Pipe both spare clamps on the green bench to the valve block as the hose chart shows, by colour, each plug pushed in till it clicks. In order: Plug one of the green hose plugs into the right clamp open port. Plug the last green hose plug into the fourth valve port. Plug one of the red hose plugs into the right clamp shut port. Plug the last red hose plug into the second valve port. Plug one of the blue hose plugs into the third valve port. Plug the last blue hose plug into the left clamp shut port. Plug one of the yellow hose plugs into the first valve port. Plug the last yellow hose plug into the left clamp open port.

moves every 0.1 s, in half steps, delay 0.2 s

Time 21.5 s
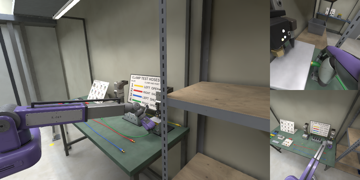C514 R526639484532591525552505415000t513535604i519562604m507532570r493528564l483531556e471589481

R494472494t501497500i500502500
R486458488t501495500i499505501m500500503r500500503l500500502
R476448482t502495500i499505501m500502509r500499505l500500508
R454440487506494494500t502496500m500501511r499501509l500500506
R432442498510486486500t503498500m500502511l500501510
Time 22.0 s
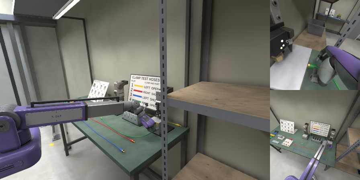C514 R524632482532592525552505415006t514528604i518567605m507532573r492528567l483531558e469583479

R421460514514482479500m500501503l500501505
R421480528517478474500m500501503r500501503l500501504
R421492537519476473500m499501503r500501503l500501502
R420494539519474473500m499501503l500501502
R418496546520474475500m499501503r500501502l500501502
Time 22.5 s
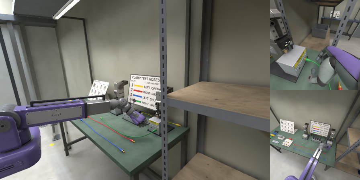C514 R506623487542581541565504424010t517526604i517569605m507534583r491530576l482532566e444580472

R416496553518472478500m500501502l500501504
R416498559516468483500m500501502
R416498566513464488500m500502502l500500502
R418498573508464493500l500500501
R423498578505464496500
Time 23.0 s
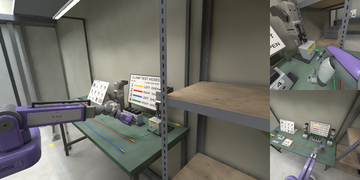C514 R485622502541566562583501444011t517526604i517569605m506535586r491531578l482532570e421586469

R426500579502462499500
R424500580498462501500
R422498578496462501500
R418498575494462502500
R418500573492460502500
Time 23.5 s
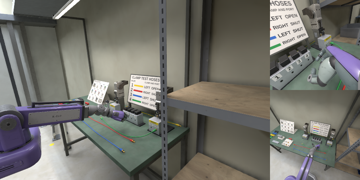C514 R465622522521566572596499472011t517526604i517569605m506536587r491531578l482532570e410586474

R417502571490462501500
R418506567485462500500
R421510564483462499500
R426516560480462498500
R430520557480462498500
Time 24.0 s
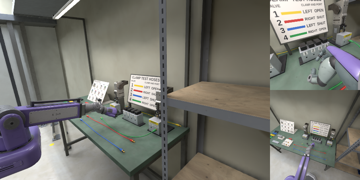C514 R443623540499573568600498504011t517526604i517569605m506536587r491531578l482532570e401584482

R433522554478464496500
R436522551477466494500
R440524550477466494500
R441526547477466494500
R445526544477466494500
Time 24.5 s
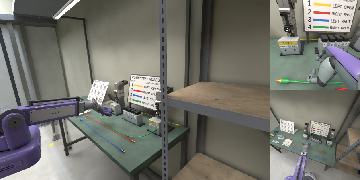C514 R426630553485585551594497533011t517526604i517569605m506536587r491531578l482532570e396585494

R449524539479470494500
R461518531484478495500
R473512521489484497500
R486504509
R494500502498496501500
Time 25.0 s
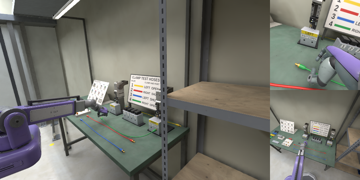C514 R414636562480592532584500554011t517526604i517569605m506536587r491531578l482532570e392586505

hold
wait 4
R502498499
hold
hold
hold
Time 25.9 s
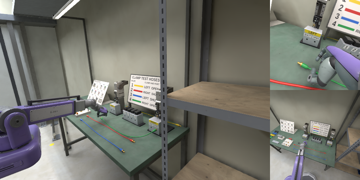C514 R414636562479593531583500555011t517526604i517569605m506536587r491531578l482532570e392586506

R494508508
R487518519500502500500
R482530531500504500500
R481536533502506499500
R485536526
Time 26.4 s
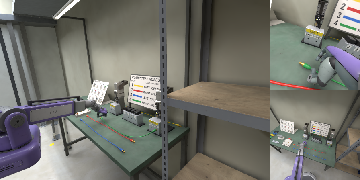C514 R412640566479593531584500554011t517526604i517569605m506536587r491531578l482532570e390589510

R490532514500502500500
R497528503
R498526499
R499516498
hold
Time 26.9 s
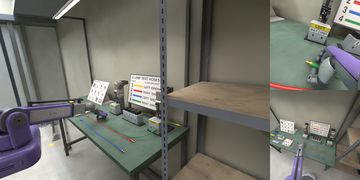C514 R409648570480593532585500553011t517526604i517569605m506536587r491531578l482532570e388596514

Rt500502500i500499501
Rt500505500i500496500
hold
hold
Ri501496500
hold
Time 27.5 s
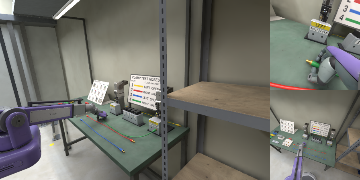C514 R409648570480593532585500553006t518530603i518566604m506536587r491531578l482532570e388597514

Rt499502501i500496501
Rt499503501i500496500
Ri500496500
Rt500502499i501497499
Rt501511494i503489493m500499497r500499496l501499498
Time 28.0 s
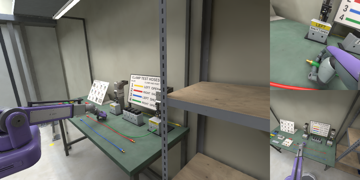C514 R409648570480593532585500553002t518532604i518561604m506536587r491531578l482532570e388597514

Rt502519489i504482487m500498496l501499496
Rt502521488i504480485m500498496r500499496
Rt502522487i503480485m500498496r500499496l502499496
Rt502523486m501498496r500499496l502500496
Rm501499496r500499496
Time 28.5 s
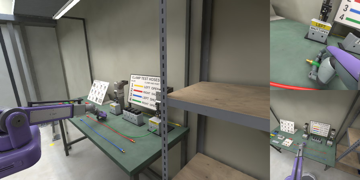C514 R409649570480593532585500553000t519534603i519558603m506535583r492530575l483531566e388597514

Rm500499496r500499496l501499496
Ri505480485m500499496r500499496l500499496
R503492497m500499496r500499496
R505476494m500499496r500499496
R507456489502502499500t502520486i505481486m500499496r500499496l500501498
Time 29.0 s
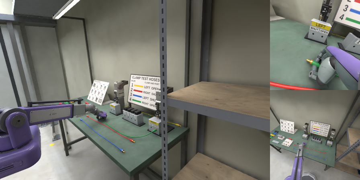C514 R409649570480593532585500553000t519535604i519559603m507533577r492529570l484530560e388596514

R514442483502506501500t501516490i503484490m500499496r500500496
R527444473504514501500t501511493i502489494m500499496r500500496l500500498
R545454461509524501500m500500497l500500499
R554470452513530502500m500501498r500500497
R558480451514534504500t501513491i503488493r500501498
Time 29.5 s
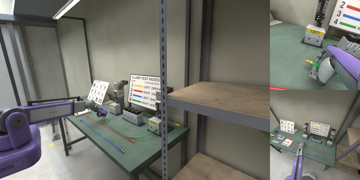C514 R414638566482592535588500547000t518536604i519558603m507531571r492528565l483531556e390587508

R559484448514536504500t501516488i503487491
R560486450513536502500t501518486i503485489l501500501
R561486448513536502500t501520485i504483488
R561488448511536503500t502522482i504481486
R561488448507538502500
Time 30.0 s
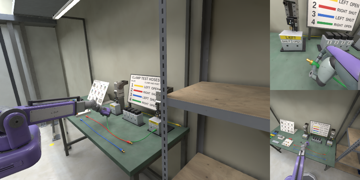C514 R429633554492586550598499519000t519536605i519558603m507532569r492529564l483531556e395586498

R562488450505538503500
R563488447503540503500
R563488447501540504500
R562488450497538503500
R562490450493538504500
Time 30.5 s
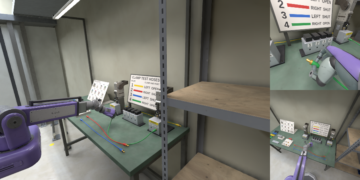C514 R443630543505583555599502489000t519536605i519558604m507532570r492529564l483531556e400585494

R562492450493538504500
R562490450493538504500
R562492450491538505500
R562494450490538507500
R556504458490536507500
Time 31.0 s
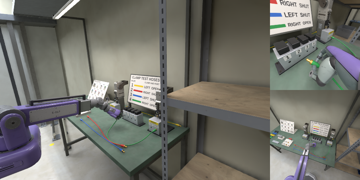C514 R459628530518585549591504458000t519536605i519559604m507532570r492529564l483531556e409582495

R553516467488532508500
R547534477488528510500
R544548487487524512500
R538546495489518512500t501518485i504483488r500500498
R530532503492512507500
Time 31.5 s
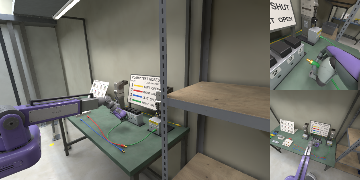C514 R475633520524591533573506432000t519536605i519559604m507532570r492529564l483531556e425584502

R520516504495506504500t501520484i504481486
Rt500516488i503484490
R502498499t499511491i502488493m500500499l500500499
Rt499510492i502489494l500501500
Rl500500501
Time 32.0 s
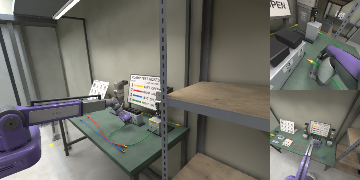C514 R480639521522594526567505426000t519536604i519560605m507532570r492529564l483531556e432587507

R499498498t500509493
hold
hold
R507500504
R517502514
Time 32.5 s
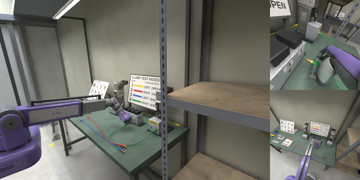C514 R480639521522594526567505426000t519536603i519561605m507532569r492529563l483531556e432587507

R520504517
R519502515
R514498510
R511496507501500502500t500509495i502487492m500500501
R507494504495500506500
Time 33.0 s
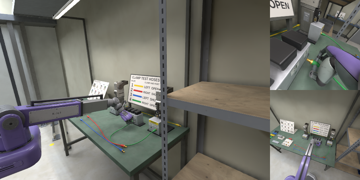C514 R484640524522594526567505426000t519536603i519561605m507532569r492529563l483531556e436588511

R507492504491500511500r499500500
R504494505491500511500t502512493i498485490
R503496503t504514491i497484488
Rt506516490i499481486l501500501
Rt506518488i504481485
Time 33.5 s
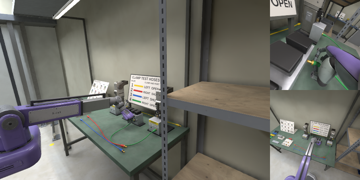C514 R485639525516596522566506425000t515537603i521560605m507532570r492529564l483531556e440586514

Rt504515491i504484489
Rt504518489i504483488
Ri504482487
R501498498
R504498501501506498500t504517489i504482487r500500499
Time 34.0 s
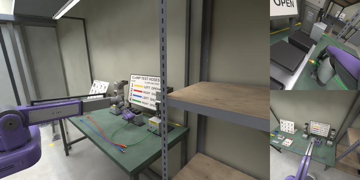C514 R485639526516596521567506426000t517537603i519558604m507532570r492529564l483531556e440586515

R507498504501512498500t504518488i504481485
R509498508501516498500t505520486i505479483
R511500507503516497500
R511500507503516497500
R511500507503516497500i505479483
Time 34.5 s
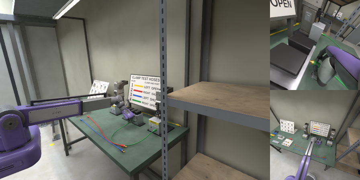C514 R486639527519596521561505421000t516537603i519559605m507532570r492529564l483531556e441587518

R511500509503514497500
R511500509501514498500
R513500509
R514500510t507520486i506478481
R513500509500500500500
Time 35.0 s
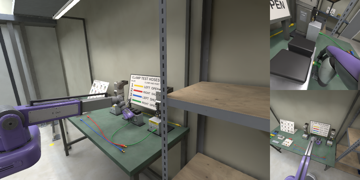C514 R488639528524595520550505414000t513537603i519560605m507532570r492529564l483531556e443588522

hold
hold
R506500505t508519488i505479483l500500501
R502500501t504510495i502489493
R502498499t500499500i500501500r501500500l501500500
R499498498r501500500l501500500
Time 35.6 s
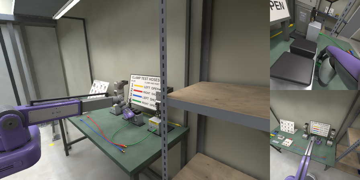C514 R489639528525595520550505413000t512537603i519560605m507532570r492529564l483531556e443588522

R499498496r499500500
Rt501499500i500499500r499500500
R499496496t501498500i500501500
R496488495t501494501i499504500m500500502r500500501l500500502
R494478494502498499500t503496500i500502499m500501506r500500503l500499504
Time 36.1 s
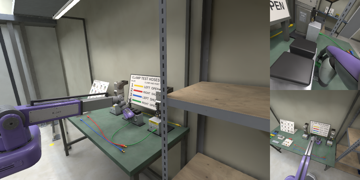C514 R488639528525595520550505414000t512535603i518563606m507532570r492528564l483531556e443587522

R488472487501494498500t503494501i499504500m500501508r500501505l500499505
R481470479503488497500t503495500i499504500m500502509r499501506l500501507
R470470470505480494500t502496500m500501503l500501505
R464470463506476494500t502498500i500502500m499501506r500501503l499503506
R467474468505480494500m499501505r500501503l500502507
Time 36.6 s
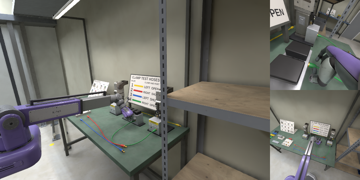C514 R485633525525594523557505418009t516527604i517569606m507534579r492529571l482530563e437582515

R478482477503486495500r500501503
R490490488501492498500m500501503r500501503
Rm500501503r500501503
Rm500501502l500500502
Rm500501502
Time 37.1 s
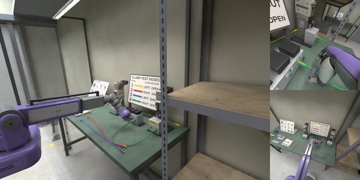C514 R480629521525593528566505425011t517527604i518569606m506535585r492531577l482532569e430580506

Rm500501501
R498496492501502498500m500501501
R495494485502506493500
R490492476507514488500
R488488466509520481500
R485486457509526476500
R483486453509528474500
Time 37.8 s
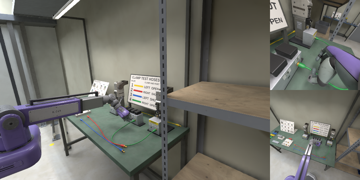C514 R479628518532590529561504421011t517527604i518569606m506536587r492531578l482532570e426581503

R483486451509530476500
R482486449509530476500
R481486445509532476500
R480488443508534477500
R479488439505536482500
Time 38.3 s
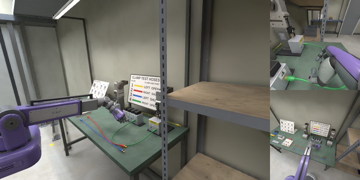C514 R476624506557578525541500409011t517527604i518569606m506536587r492531578l482532570e417584497

R479490437504538486500
R478492436504538493500
R479496433502540499500
R479500433500540508500
R478504436500540515500
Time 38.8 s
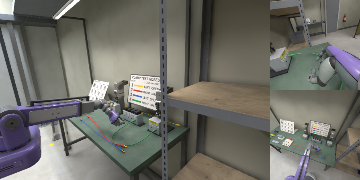C514 R471622490572569508510501401011t517527604i518569606m506536587r492531578l482532570e414585493

R479508439503538518500
R483510445504536520500
R484512448505536522500
R485514450507534523500
R485516450510534524500
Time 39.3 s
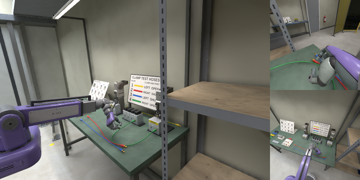C514 R465624474562577488478502402011t517527604i518569606m506536587r492531578l482532570e422583489

R485518452510534524500
R487518456508532525500
R487516458509530522500
R489514464508526520500
R492510473507520515500
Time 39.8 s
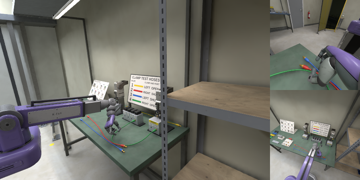C514 R461629463541589478451502413011t517527604i518569606m506536587r492531578l482532570e433582482

R497506482503512510500
hold
hold
hold
R508508498505496496500t501502500i500498499
